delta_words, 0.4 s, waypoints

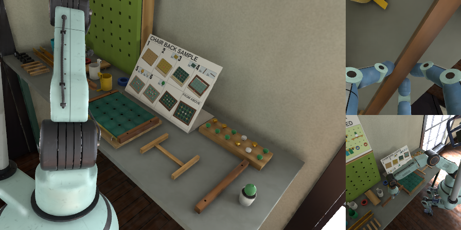R -386 580 1041, 0 100 1, -62 1 -78, 20, tips 0 -23 147, 15 9 145, -12 8 146. Base. Camera 678, 7 59 81, 99 -12 0

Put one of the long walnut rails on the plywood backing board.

R right 49 up 2 near 88 cw 1 tipright 1 close 15t500508497i502495500m501492498 B500500500
